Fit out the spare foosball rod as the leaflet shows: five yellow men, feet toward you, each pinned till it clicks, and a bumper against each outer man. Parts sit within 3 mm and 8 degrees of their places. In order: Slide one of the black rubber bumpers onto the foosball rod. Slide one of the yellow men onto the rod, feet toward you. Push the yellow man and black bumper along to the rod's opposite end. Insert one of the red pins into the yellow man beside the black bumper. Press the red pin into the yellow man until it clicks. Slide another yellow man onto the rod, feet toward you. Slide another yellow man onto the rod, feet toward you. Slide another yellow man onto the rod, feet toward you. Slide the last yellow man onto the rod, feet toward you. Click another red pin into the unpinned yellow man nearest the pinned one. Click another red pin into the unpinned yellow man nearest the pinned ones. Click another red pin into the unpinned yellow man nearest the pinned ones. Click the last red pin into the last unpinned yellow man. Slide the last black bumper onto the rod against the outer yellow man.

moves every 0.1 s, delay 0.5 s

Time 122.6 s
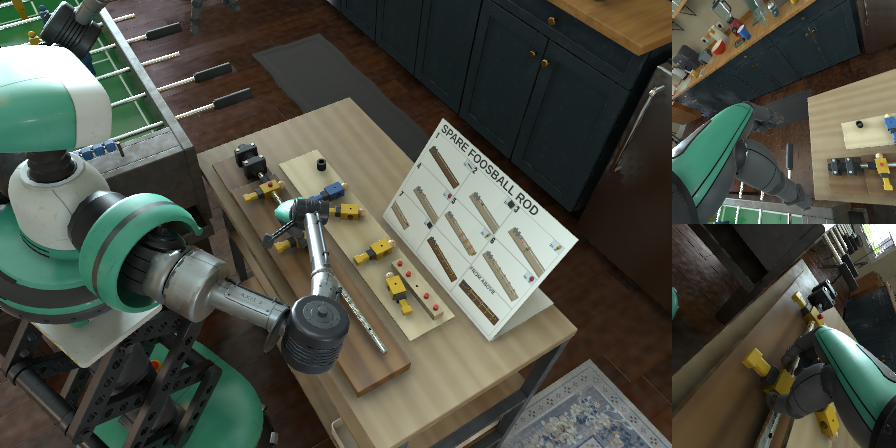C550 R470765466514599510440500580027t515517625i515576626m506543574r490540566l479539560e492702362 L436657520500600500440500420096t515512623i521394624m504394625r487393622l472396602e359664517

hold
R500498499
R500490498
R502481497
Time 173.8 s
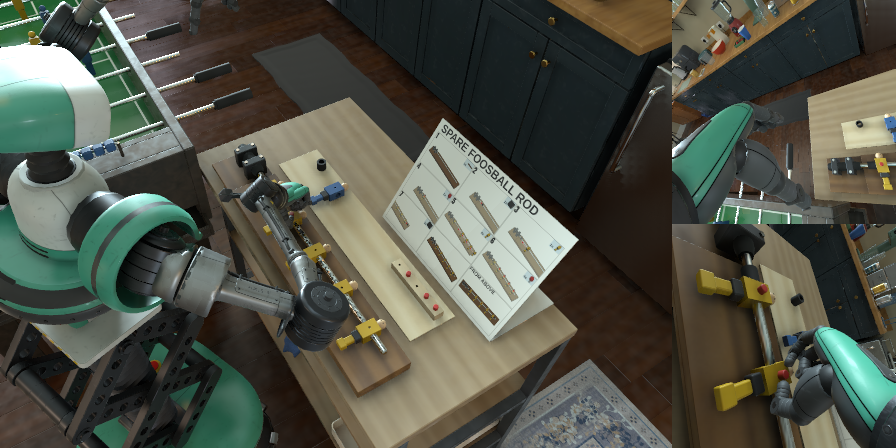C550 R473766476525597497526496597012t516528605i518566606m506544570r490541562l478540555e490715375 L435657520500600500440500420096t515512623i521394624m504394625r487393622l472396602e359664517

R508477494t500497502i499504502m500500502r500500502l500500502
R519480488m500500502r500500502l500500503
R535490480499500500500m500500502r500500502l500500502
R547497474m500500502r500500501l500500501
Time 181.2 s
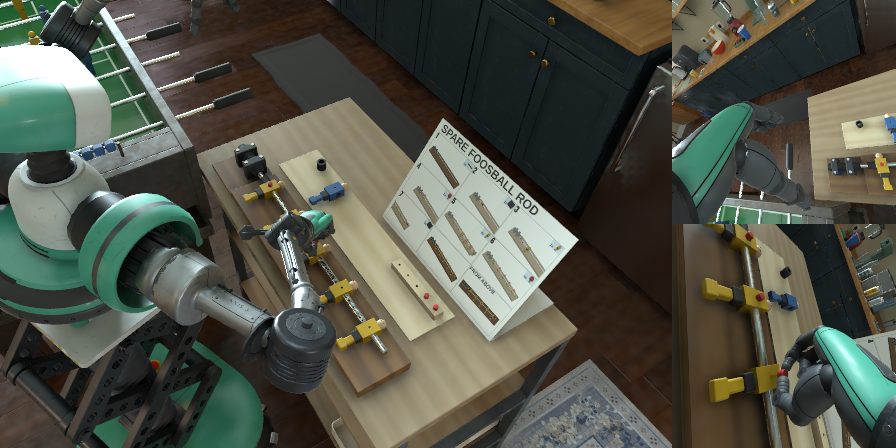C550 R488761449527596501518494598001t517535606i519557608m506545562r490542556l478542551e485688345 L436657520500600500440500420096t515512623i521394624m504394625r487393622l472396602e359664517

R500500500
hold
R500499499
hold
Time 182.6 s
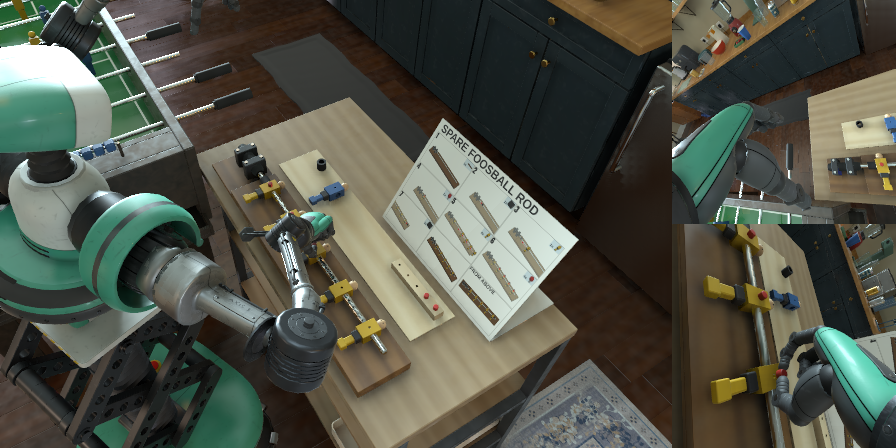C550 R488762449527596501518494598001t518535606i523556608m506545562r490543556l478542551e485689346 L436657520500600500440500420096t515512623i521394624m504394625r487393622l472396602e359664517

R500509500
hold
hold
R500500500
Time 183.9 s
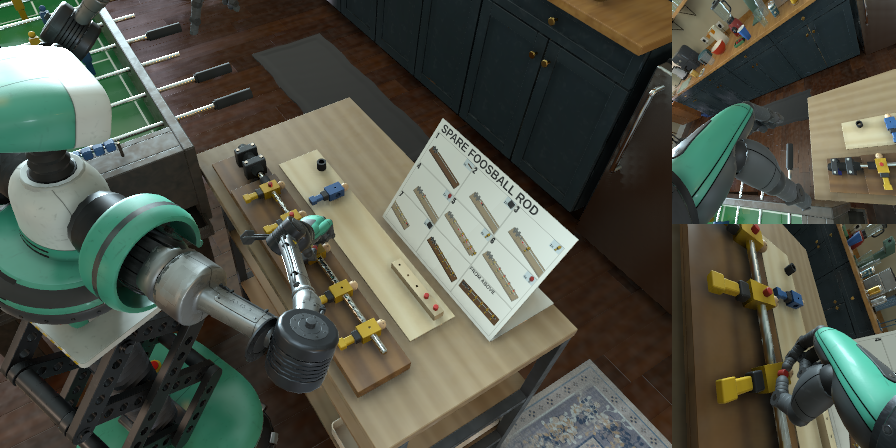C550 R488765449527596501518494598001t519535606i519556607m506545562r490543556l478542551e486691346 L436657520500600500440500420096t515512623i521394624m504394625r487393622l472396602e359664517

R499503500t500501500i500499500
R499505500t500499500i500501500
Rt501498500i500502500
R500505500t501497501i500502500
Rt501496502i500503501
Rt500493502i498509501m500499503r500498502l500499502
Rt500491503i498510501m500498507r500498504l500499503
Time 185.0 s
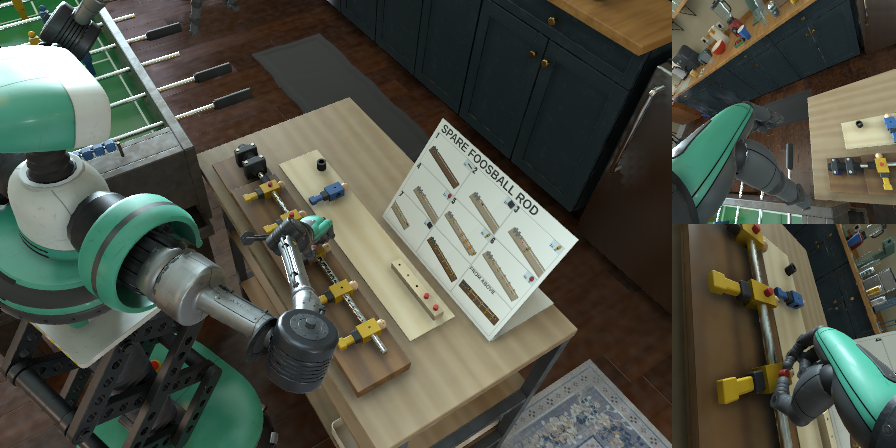C550 R488765450527596501518494598005t518533604i518560606m506545563r490543557l478542551e486691346 L436657519500600500440500420096t515512623i521394624m504394625r487393622l472396602e359664517

R501501498t501505500i501491497m500501499r500500499l501500500
R502493498t501509499i502488496m500500497r500500497l500500497
R505484498i502490496m500500497
R509477496500501500500t500496502i499504502m500500503r500500502l500499502
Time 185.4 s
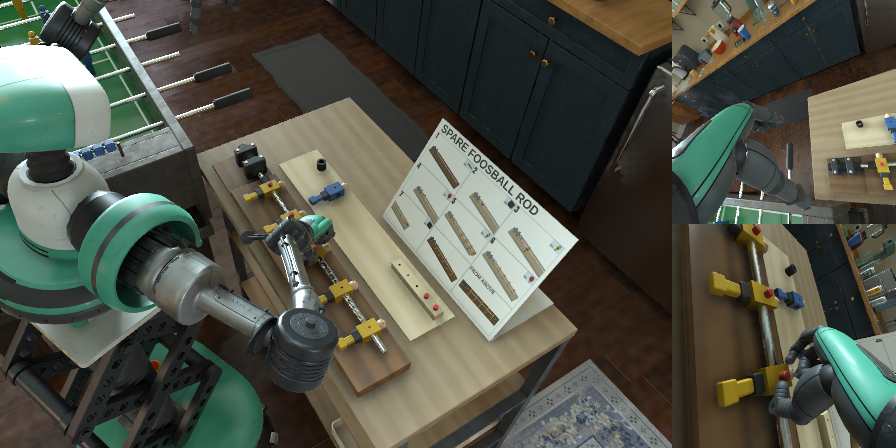C550 R487765450527596501518494598014t516527605i517570608m506543573r490540564l478540557e486691347 L435657520500600500440500420096t515512623i521394624m504394625r487393622l472396602e359664517

R520478491500504500500m500500502r500500502
R536487484499507500500m500500502r500500502l500500502
R550495478499508500500m500500501r500500501l500500501
R555498476499509501500
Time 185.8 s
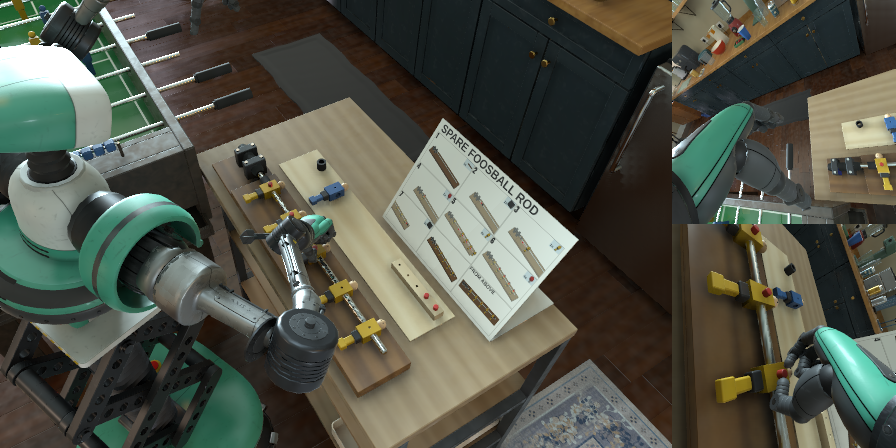C550 R489761449527596501518494598000t517536604i519559604m506543571r490540563l479539556e485689345 L436657520500600500440500420096t515512623i521394624m504394625r487393622l472396602e359664517

R555498475498510501500
R554498475498510501500
R553499475499510500500
R555503474499509500500
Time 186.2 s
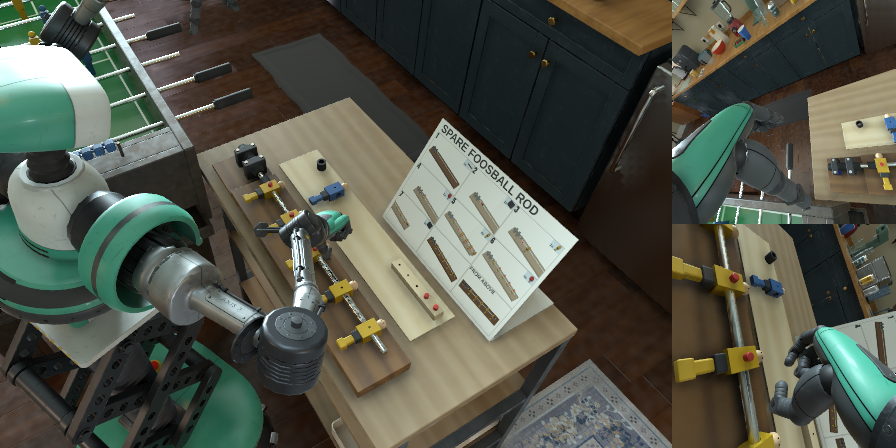C550 R503756443527596497526495596012t517528606i517566607m507543573r490540565l478539559e482680341 L436657520500600500440500420096t515512623i521394624m504394625r487393622l472396602e359664517

R555508475499508500500
R550513479499507500500
R541514483499505500500
R528511488499503500500
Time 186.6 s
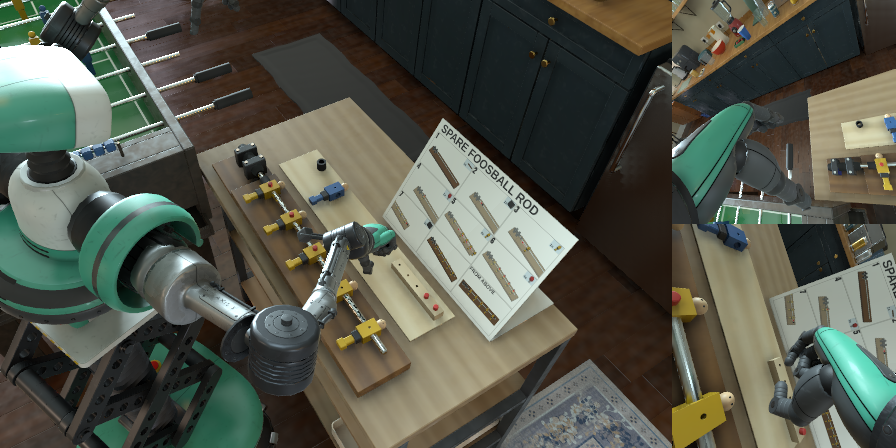C550 R526756432524597491540498592012t517528606i517566607m507543574r490540566l478539559e480677339 L436657520500600500440500420096t515512623i521394624m504394625r487393622l472396602e359664517

R515507493
R505503497
R501501499
hold
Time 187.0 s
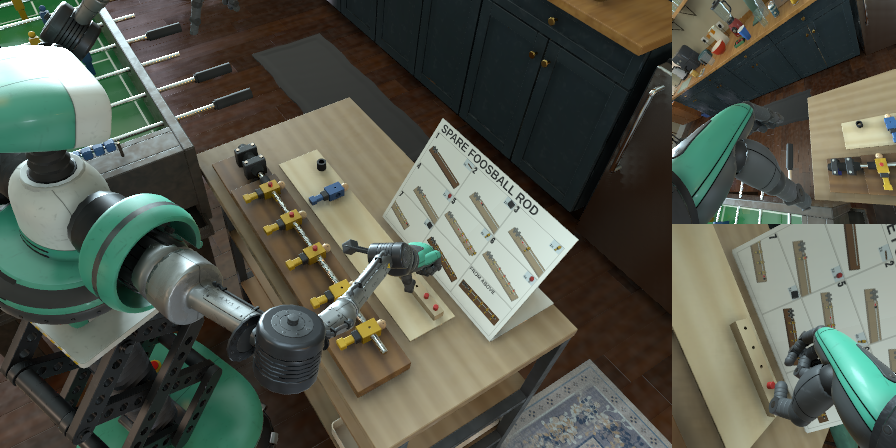C550 R547761422522597488549500587012t517528606i517566607m507543574r490540566l478539559e483681342 L436657520500600500440500420096t515512623i521394624m504394625r487393622l472396602e359664517

hold
R498511501
R497521501
R497524501
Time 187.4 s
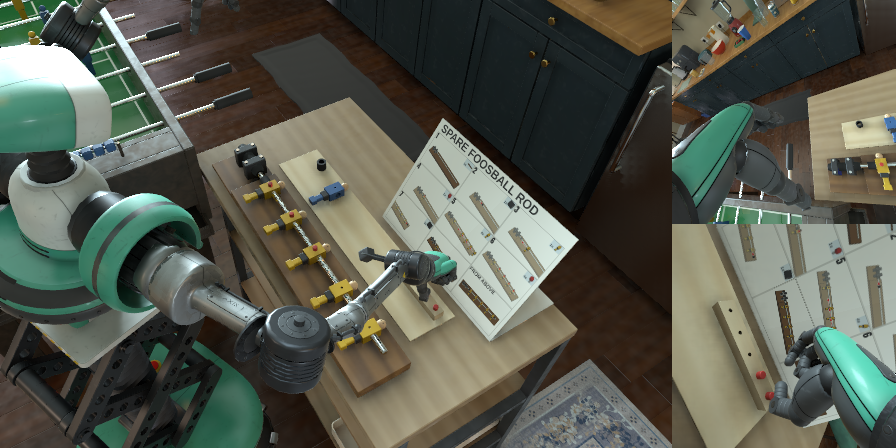C550 R552763420522597487550500587012t517528606i517566607m507543574r490540566l478539559e483683343 L436657520500600500440500420096t515512623i521394624m504394625r487393622l472396602e359664517

R499519501
R499512501
hold
hold
hold
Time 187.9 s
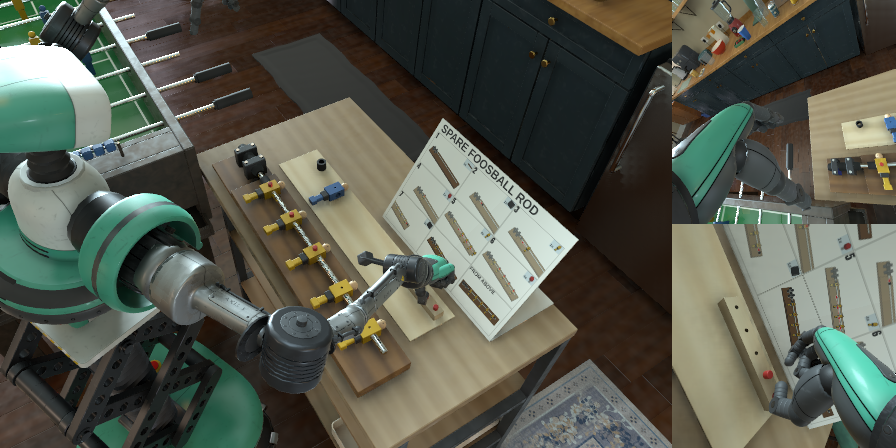C550 R551769420522597487550500587012t517528606i517566607m507543574r490540566l478539559e484686344 L436657520500600500440500420096t515512623i521394624m504394625r487393622l472396602e359664517

Rt500505500i500495500
hold
Ri500495500
Ri500495500
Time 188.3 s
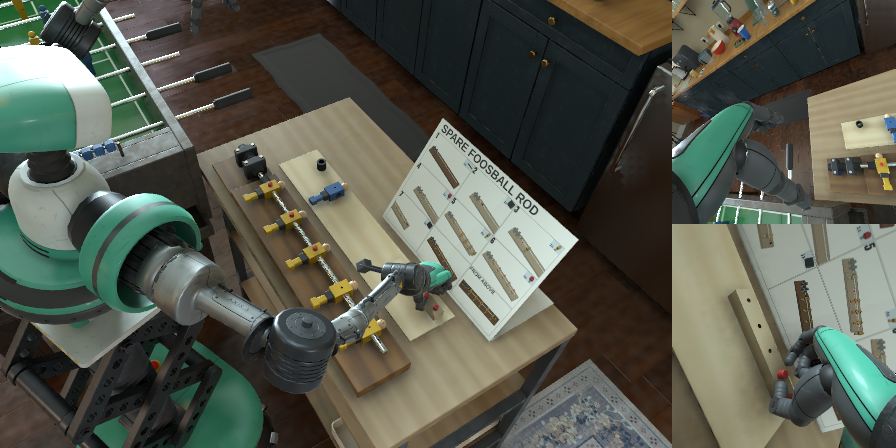C550 R551773421522597487550500587012t517528606i517566607m507543574r490540566l478539559e485688345 L436657520500600500440500420096t515512623i521394624m504394625r487393622l472396602e359664517

Rt500501500i500495500
Rt500502500i500495500
Ri500497500
Rt501502498i501497498m500500499
Rt501506496i501493496m500500497r500500497l501501498
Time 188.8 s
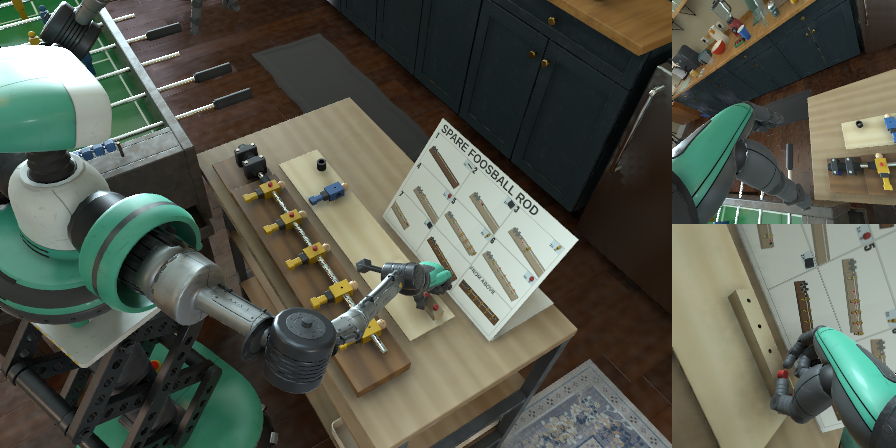C550 R551773421522597487550500587005t517533607i518561608m507543574r490540566l478539559e485688345 L436657520500600500440500420096t515512623i521394624m504394625r487393622l472396602e359664517

Rt501510494i502491494
Rm500500497r500500497l501501497
Rt501510496i502490495m500500497r500500497
Rm500500497r500500497l500500498
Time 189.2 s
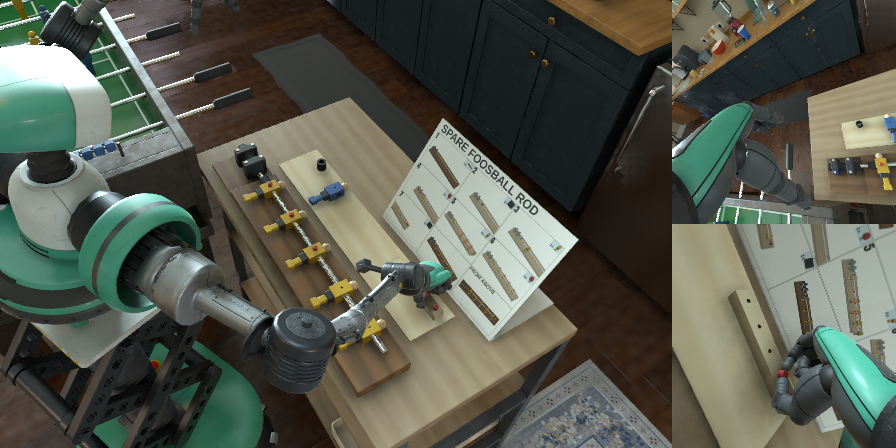C550 R551773421522597487550500587002t517534607i518558608m507543574r490540566l478539559e485688345 L436657520500600500440500420096t515512623i521394624m504394625r487393622l472396602e359664517

Rm500500497r500500497l500500498
Rt501510495m500500497r500500497l500500498
R500496500
R500490499i502489494m500500497r500501498l500501498
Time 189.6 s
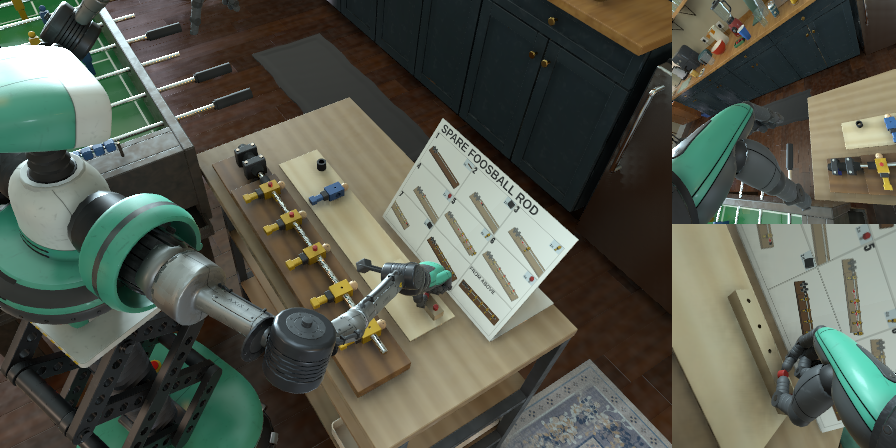C550 R551773421522597487550500587000t518535605i519557607m507543570r490540562l479540557e485688345 L436657520500600500440500420096t515512623i521394624m504394625r487393622l472396602e359664517

R499481499
R497472500
R487468501501500500500m500501498r499501499l500501498
R474469501e488476487
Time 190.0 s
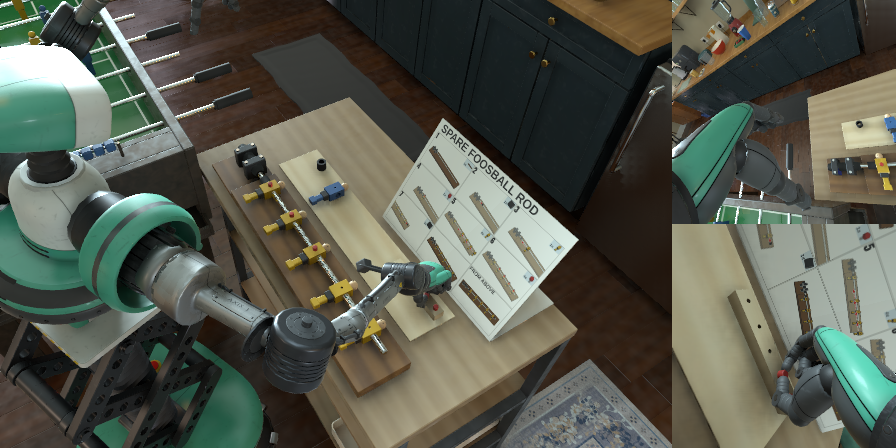C550 R551772421522597487550500587000t517535606i519557608m507543566r491540559l479540554e485687345 L436657520500600500440500420096t515512623i521394624m504394625r487393622l472396602e359664517

R459477503501499500500e485478485
R448489506t502510495m500501500r500501499e486479488
R440499506501499500500e486482488
R437503502501499499500
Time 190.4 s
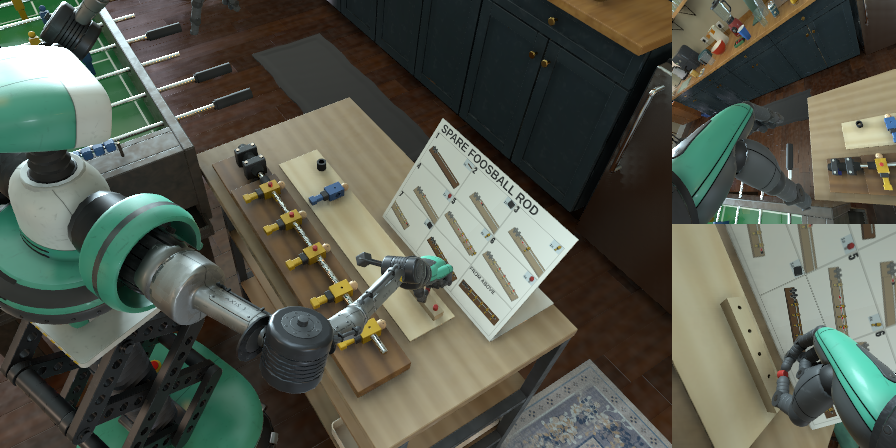C550 R550763421523597487550500587000t517535606i519556608m507544564r491541557l479541552e483681342 L436657520500600500440500420096t515512623i521394624m504394625r487393622l472396602e359664517

R442503499501499499500
R449504499501499500500
R461506500501499501500
R476508500
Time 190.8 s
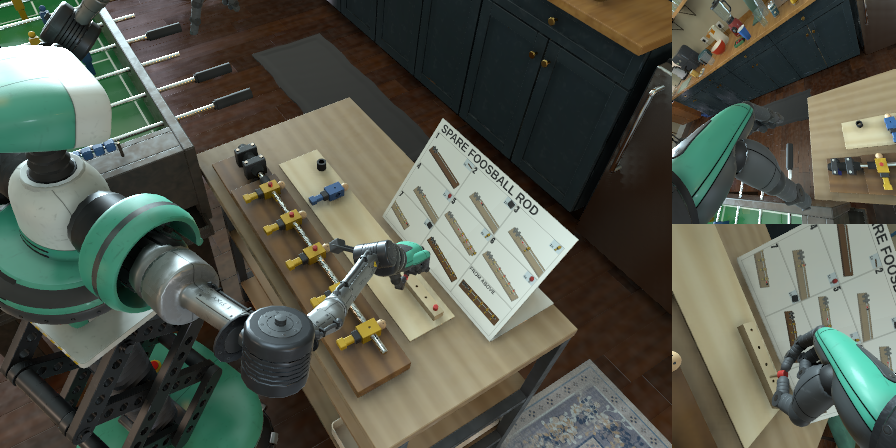C550 R531756423524597489549498587001t517535606i519556608m507545563r490542556l478542551e476672336 L436657520500600500440500420096t515512623i521394624m504394625r487393622l472396602e359664517

R488508500
hold
hold
hold
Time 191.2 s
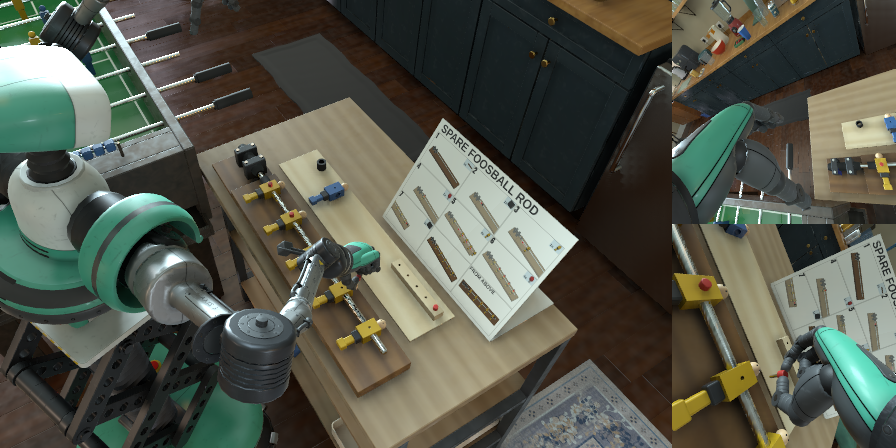C550 R507757423525596491548495588001t518535606i519556608m507545563r490542556l478542551e472669333 L436657520500600500440500420096t515512623i521394624m504394625r487393622l472396602e359664517

hold
R500500498501499499500
R501500497
R501501498
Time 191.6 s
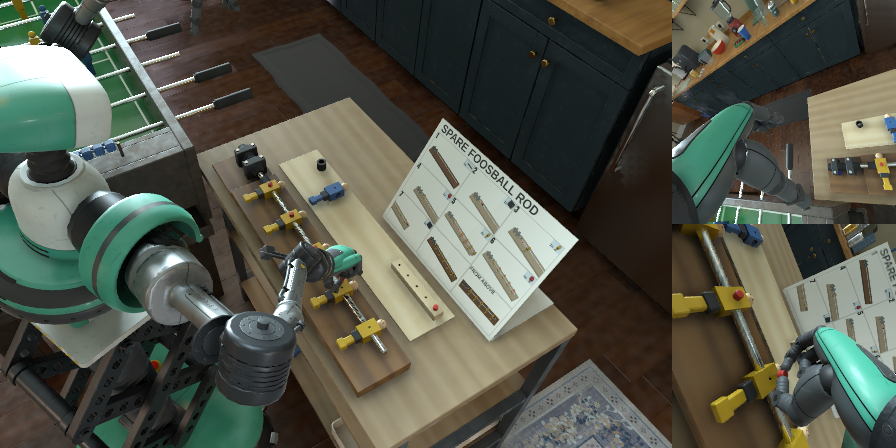C550 R503760423525597491548496588001t518535606i519556608m507545563r490542556l478542551e472670333 L436657520500600500440500420096t515512623i521394624m504394625r487393622l472396602e359664517

R501502499
R500503500
R500503500
hold
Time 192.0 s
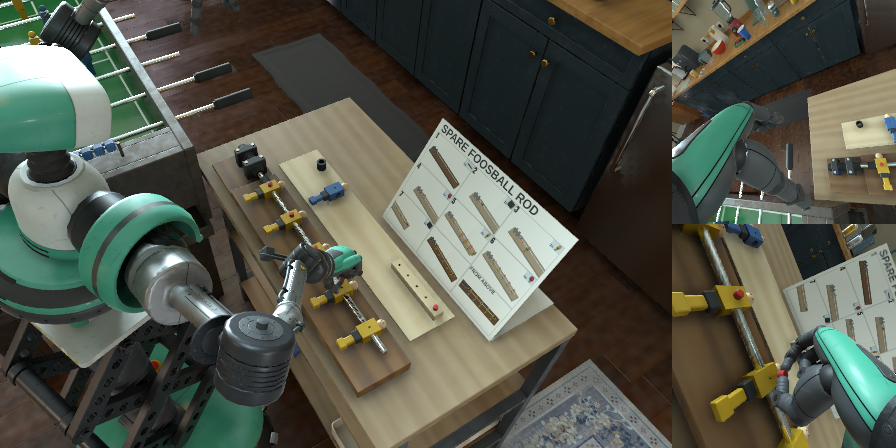C550 R503760422525596492547495588001t518535606i519556608m507545563r490542556l478542551e471669332 L436657520500600500440500420096t515512623i521394624m504394625r487393622l472396602e359664517

hold
R499500500
R498500501
R498501501
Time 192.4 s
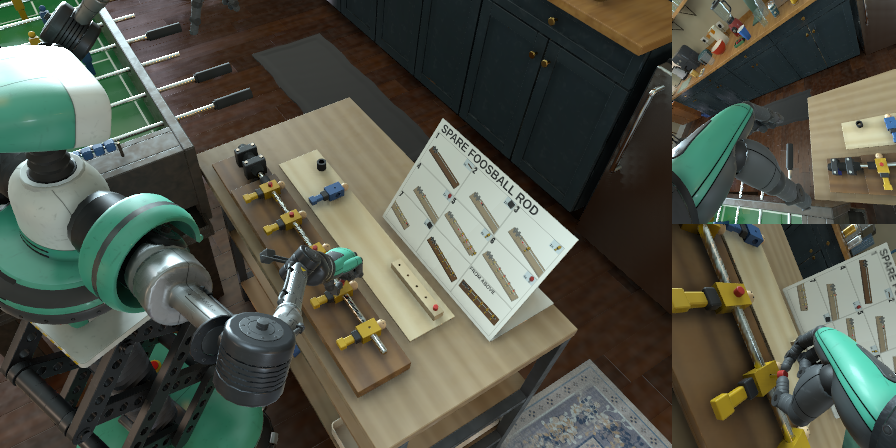C550 R503761422525596492547495588001t518535606i519556608m507545563r490542556l478542551e472670333 L436657520500600500440500420096t515512623i521394624m504394625r487393622l472396602e359664517

R499502500
R499503500
R499503500
R500499500
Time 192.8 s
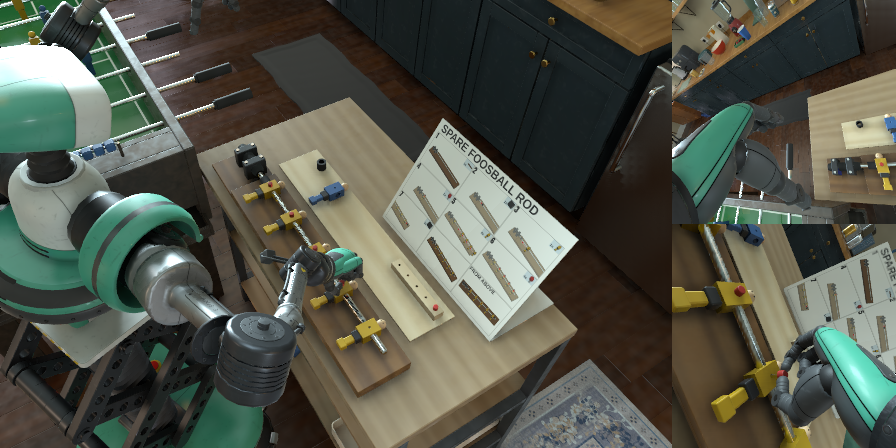C550 R503761422525596492547495588001t518535606i519556608m507545563r490542556l478542551e472670333 L436657520500600500440500420096t515512623i521394624m504394625r487393622l472396602e359664517

hold
hold
hold
hold
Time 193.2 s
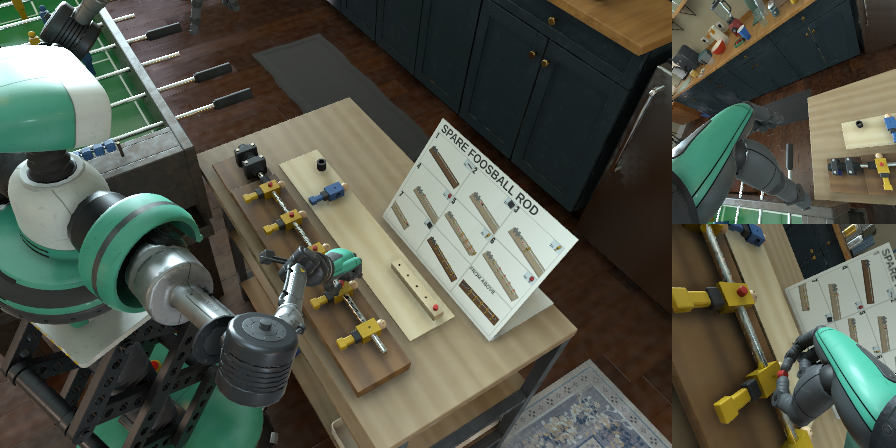C550 R502762423526596493547494588001t517535606i519556608m507545563r490542556l478542551e473671333 L436657520500600500440500420096t515512623i521394624m504394625r487393622l472396602e359664517

hold
hold
R499500500
R499499501
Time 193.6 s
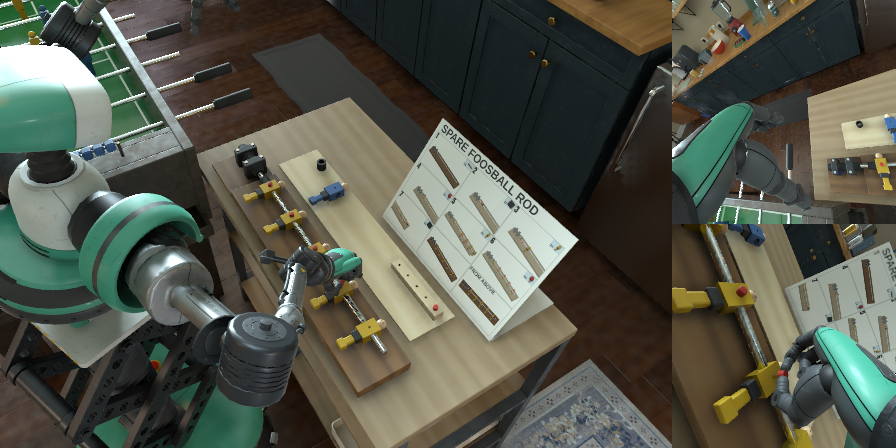C550 R503762422525596492547495588001t518535606i519556608m507545563r490542556l478542551e472670333 L436657520500600500440500420096t515512623i521394624m504394625r487393622l472396602e359664517

R499499502
R499499502
Rt502510496i502489492r500501500
hold
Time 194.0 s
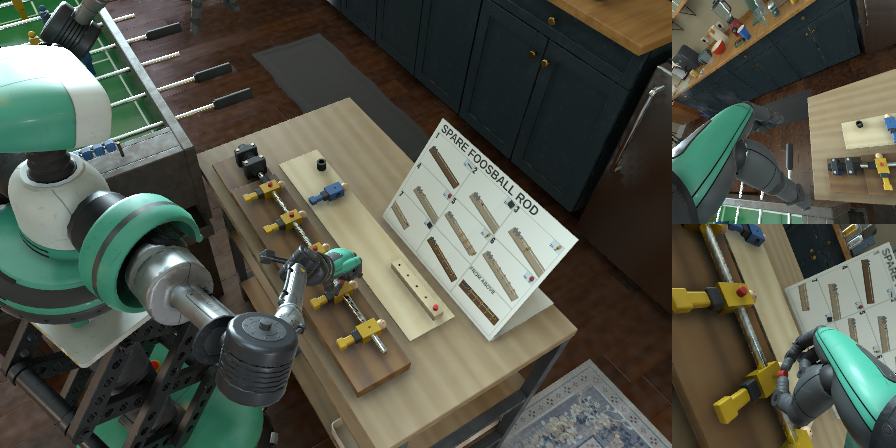C550 R503762422526596492547495588001t518535606i519556608m507545563r490542556l478542551e472670333 L436657520500600500440500420096t515512623i521394624m504394625r487393622l472396602e359664517

R500501500
R500502500
R500503499
R500504499
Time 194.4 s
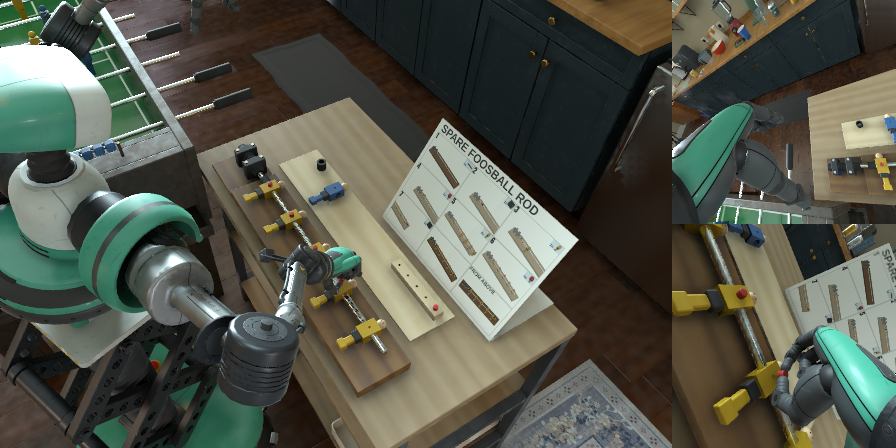C550 R502761423525596492547495588001t518535606i519556608m507545563r490542556l478542551e473671333 L436657520500600500440500420096t515512623i521394624m504394625r487393622l472396602e359664517

hold
hold
hold
hold
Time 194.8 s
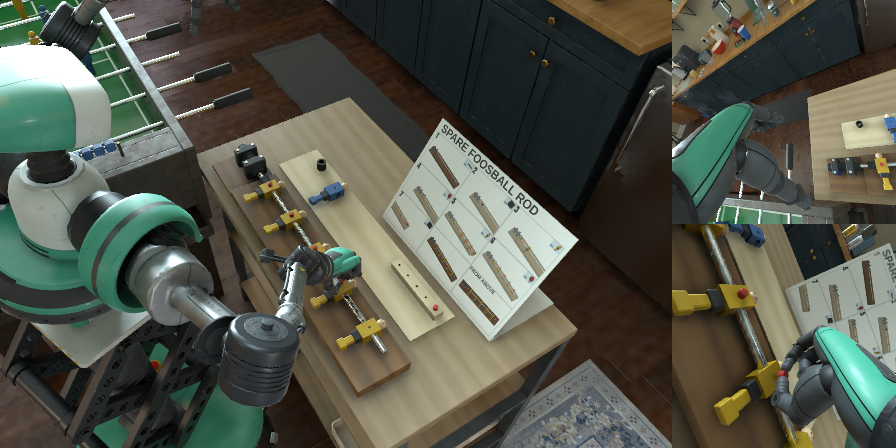C550 R502762423526596493547494588001t518534606i519556608m507545563r490543556l478542551e473671333 L436657520500600500440500420096t515512623i521394624m504394625r487393622l472396602e359664517

R500503499
R500505499
R500506499
R499507499
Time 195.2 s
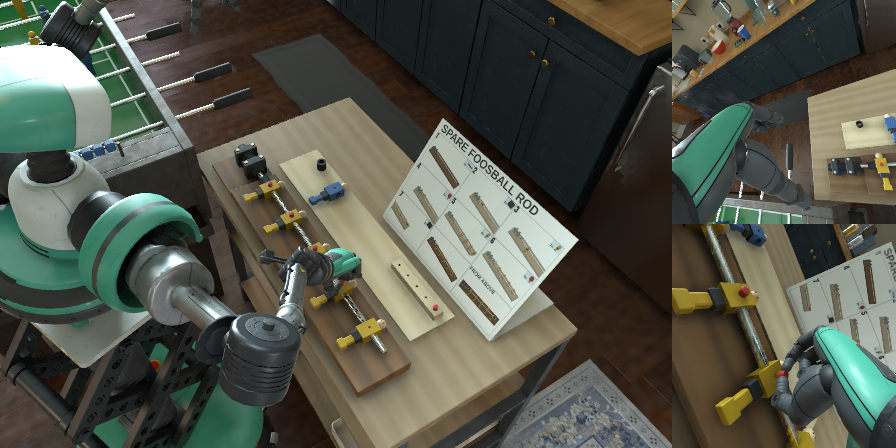C550 R502763423525596493547494588002t518534606i519556608m507545563r490543556l478542551e473671333 L436657520500600500440500420096t515512623i521394624m504394625r487393622l472396602e359664517

R499508499500500500500
R499509499
R500509499
R500509499
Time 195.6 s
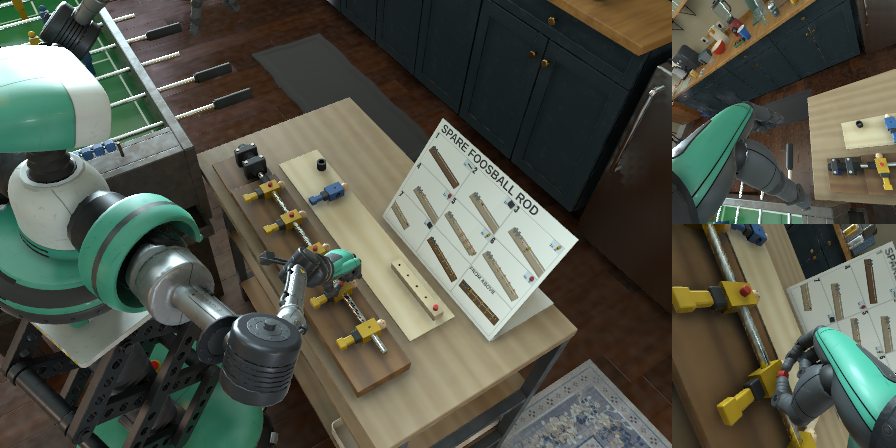C550 R502764423526596493547494588002t518534606i519556607m507545563r490543556l478542551e474672334 L436657520500600500440500420096t515512623i521394624m504394625r487393622l472396602e359664517

hold
R501500500500500500500t501510495i502490495
R500500500
hold
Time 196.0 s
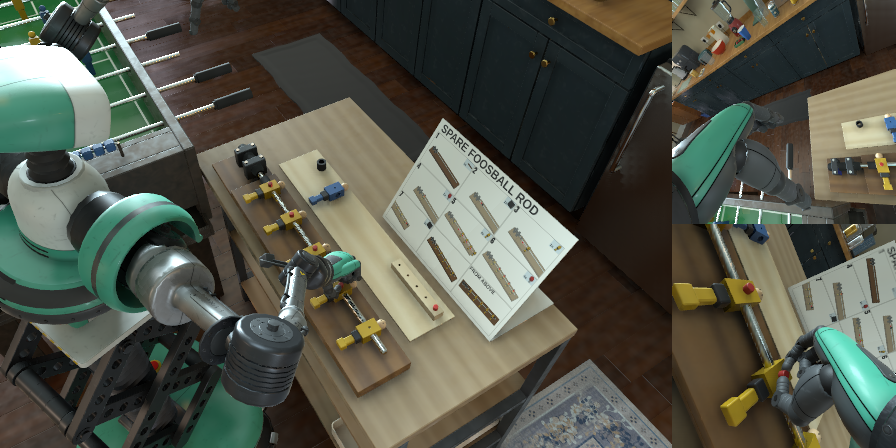C550 R502765423526596493547494588002t517534606i519556607m507545563r490543556l478542551e474673334 L436657520500600500440500420096t515512623i521394624m504394625r487393622l472396602e359664517

hold
hold
hold
Rt501509496i501491496
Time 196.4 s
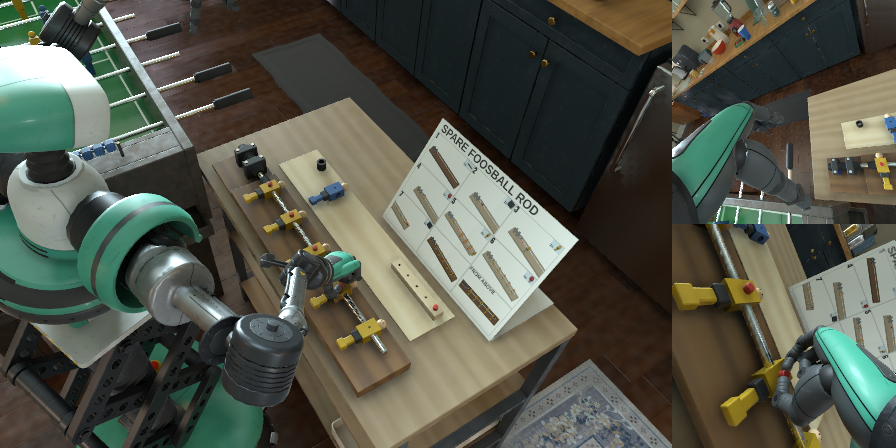C550 R502765423526596493547494588002t517535606i519557607m507545563r490543556l478542551e474673334 L436657520500600500440500420096t515512623i521394624m504394625r487393622l472396602e359664517

R499501499t500504498i500496498
Rt500499500i501500500
R500500499i500501500
Rt500497501i500502500
Rt501497500i500502500
Rt501495501i500505500m500500501
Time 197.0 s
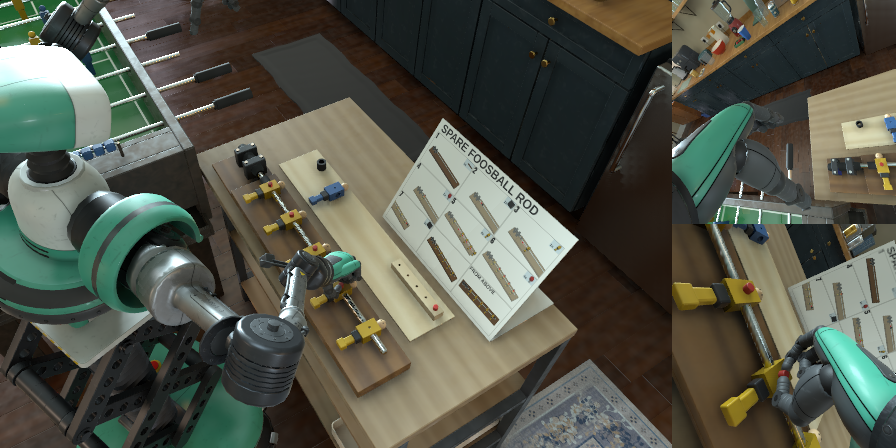C550 R502765423526596493547493588001t517535606i519557607m507545563r490543556l478542551e474673334 L436657520500600500440500420096t515512623i521394624m504394625r487393622l472396602e359664517

Rt500493501i499508500m500499505r500500503l500499501
Rt500493501m500500506r500499504l500498505
Rt500494501i499503500m500500506r500496505l500499504
Rm500500505r500498505l501499506
R500501500m500499505r500500504
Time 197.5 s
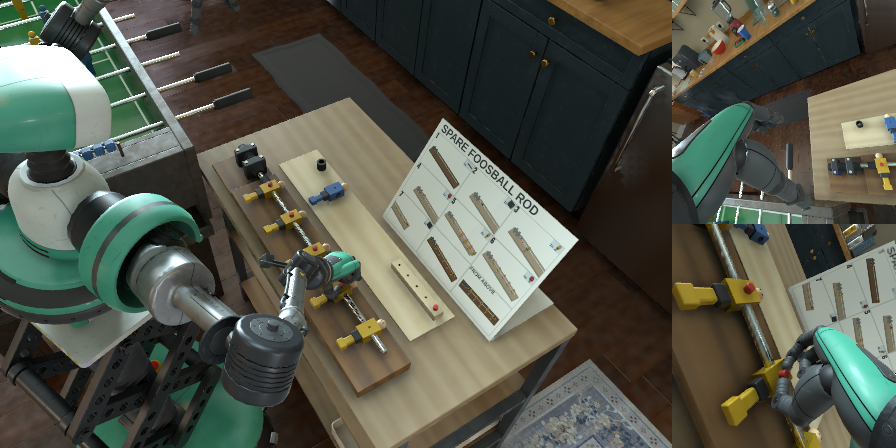C550 R502765423526596493547494588007t517531606i519560607m507545563r490543556l478542551e474673334 L436657520500600500440500420096t515512623i521394624m504394625r487393622l472396602e359664517

Rr500501503l501499504
R500496500r500500502l500500502
R501489499t501499501l500500501
R508483499500501500500t501502500r500499501
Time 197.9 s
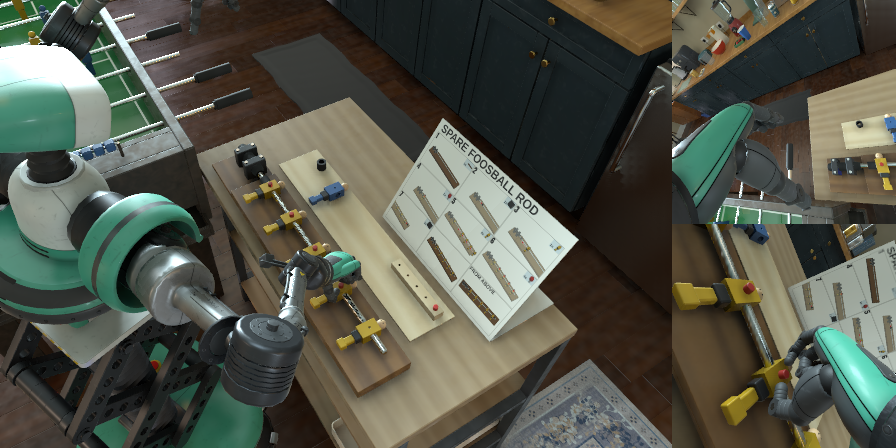C550 R502765423526596493547494588015t517525606i518567607m507545570r490540561l478540555e474673334 L436657520500600500440500420096t515512623i521394624m504394625r487393622l472396602e359664517

R517481497500503500500t500504500
R531487494499506501500r500500501
R545496491499509501500
R553500490499510501500
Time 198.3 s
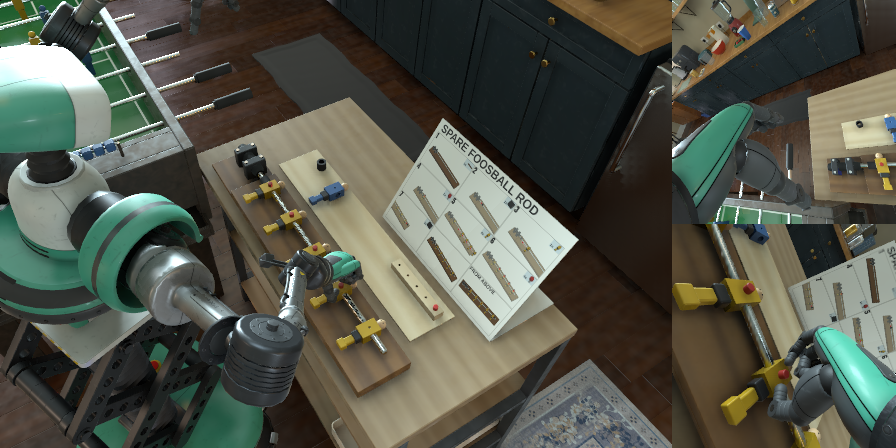C550 R502763423526596493547494588016t517524607i518566607m507544574r490541565l479539559e473671333 L436657520500600500440500420096t515512623i521394624m504394625r487393622l472396602e359664517

R556500490498511501500
R556501490498510501500
R555503490499509501500
R551508490499508500500
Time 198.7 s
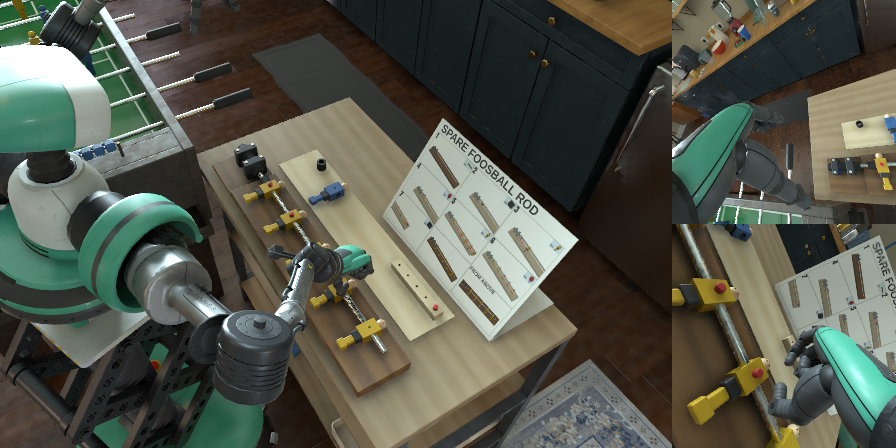C550 R512758421525596490552495585013t517527607i518566607m507544574r490540566l479539559e473669334 L435657520500600500440500420096t515512623i521394624m504394625r487393622l472396602e359664517

R546514491499506500500
R535514493499504500500
R522509495
R510504497500501499500
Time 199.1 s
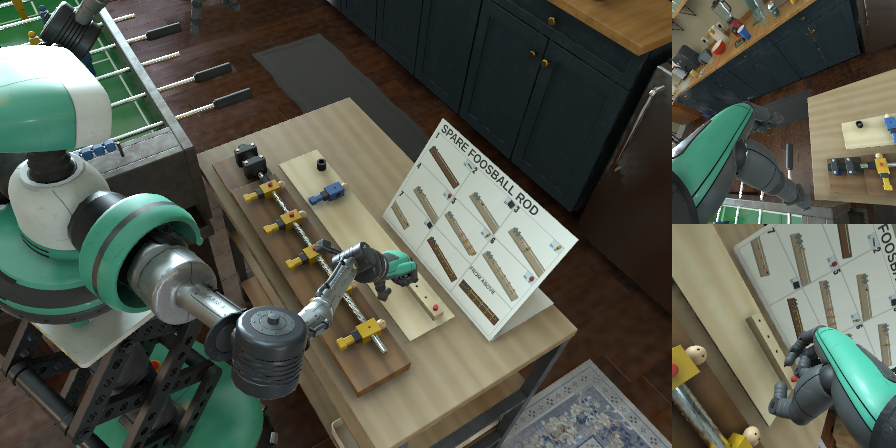C550 R536759416520597485565498576013t517528607i518566607m507544574r490540566l479539559e478674338 L436657520500600500440500420096t515512623i521394624m504394625r487393622l472396602e359664517

hold
hold
hold
R500510500
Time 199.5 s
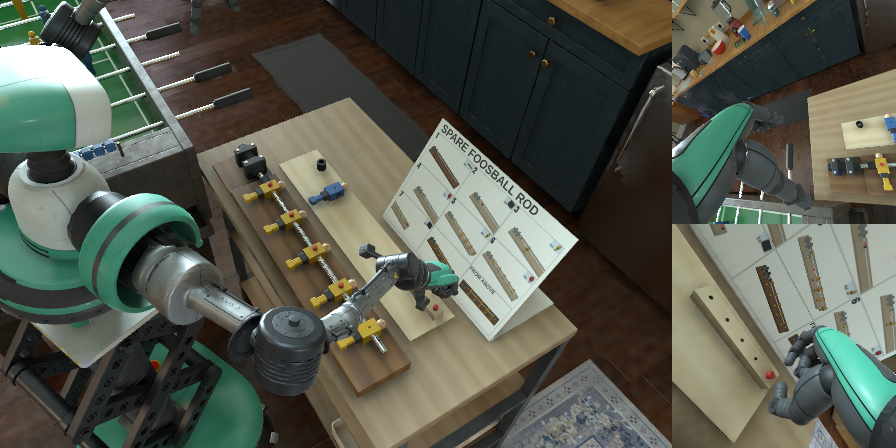C550 R554764413518597482571500571013t517528607i518566607m507544574r490540566l479539559e483682342 L436657520500600500440500420096t515512623i521394624m504394625r487393622l472396602e359664517

R500520500
R500521500
R500516500
R500509500
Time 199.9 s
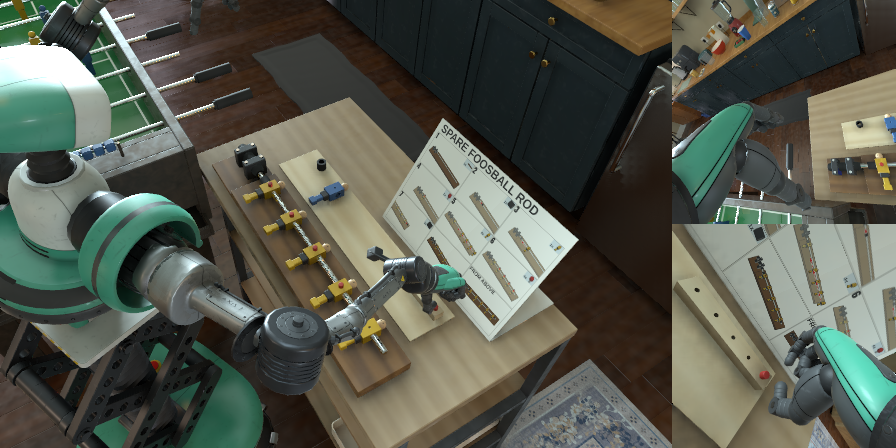C550 R555764412518597482571500570013t517528607i518566607m507544574r490540566l479539559e483682342 L436657520500600500440500420096t515512623i521394624m504394625r487393622l472396602e359664517

hold
hold
hold
hold
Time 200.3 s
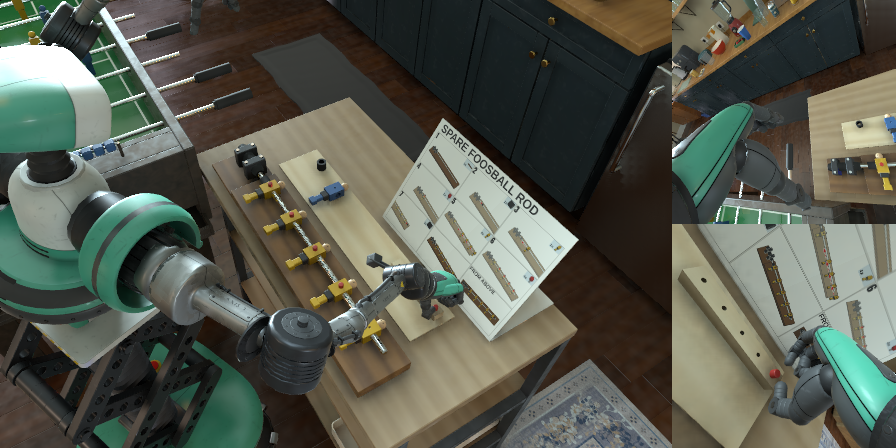C550 R555772412518597482571500570013t517528607i518566607m507544574r490540566l479539559e484686344 L436657520500600500440500420096t515512623i521394624m504394625r487393622l472396602e359664517

Rt500501500i500498501
Rt500504500i500495501
Ri500495500
Rt500503500i501494500
Rt500502500i500499500
Rt500502500
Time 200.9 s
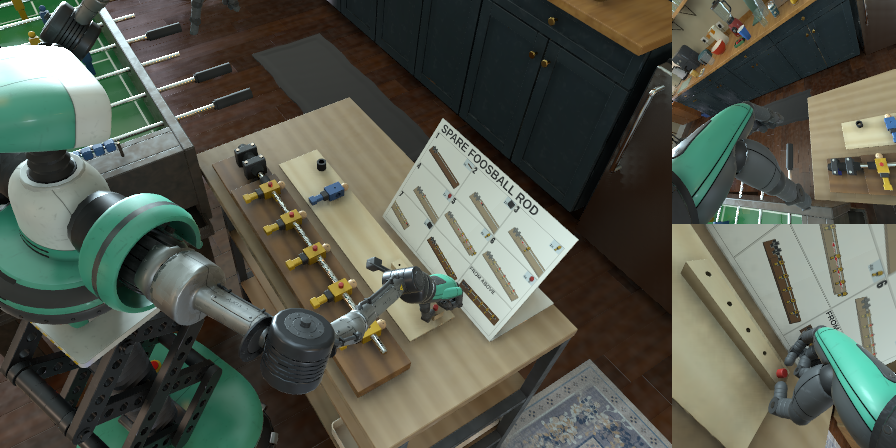C550 R555773412518597482571499570012t517528607i518566608m507544574r490540566l479539559e484687344 L436657520500600500440500420096t515512623i521394624m504394625r487393622l472396602e359664517

Rt500503500i500501499
Rt501500499i501496498
Rt501503497i501492497m500500498r500500497l500500498
Rt501506496i502490495m500500497l501500497
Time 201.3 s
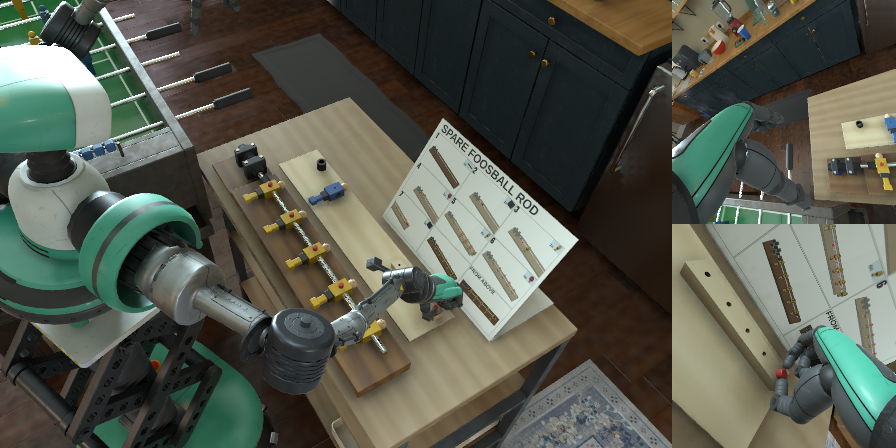C550 R555773412519597482571499570006t517532607i518561609m507544574r490540566l479539559e484687344 L436657520500600500440500420096t515512623i521394624m504394625r487393622l472396602e359664517

Rt501508496m500500497r500500497
Rt501509496i502491495m500500497r500500497l501501497
Ri502490495m500500497r500500497
Rm500500497r500500497l500500498
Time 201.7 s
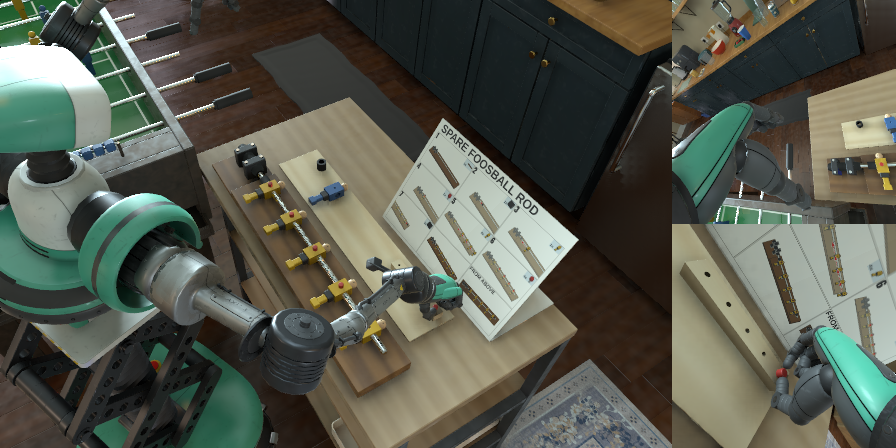C550 R555773412519597482571499570004t518533606i518560608m507544573r490540566l479539559e484687344 L436657520500600500440500420096t515512623i521394624m504394625r487393622l472396602e359664517

Rm500500497r500500497l500500498
Rm500500497l500500498
Rm500500497r500501497l500501498
Rm500500497l500501498
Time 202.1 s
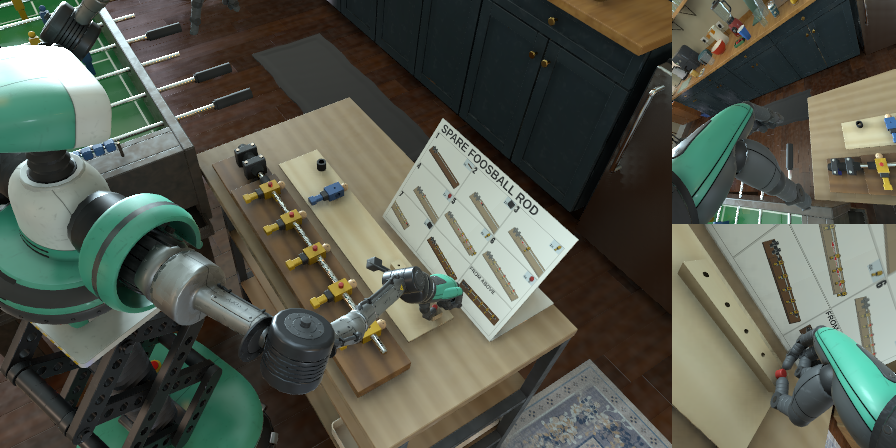C550 R555773412519597482571499570004t518533606i519560608m507544569r490540561l479540555e484687344 L436657520500600500440500420096t515512623i521394624m504394625r487393622l472396602e359664517

Rm500501498
Rm500501498r499501499l500501499
Ri502490494
Rr499502499
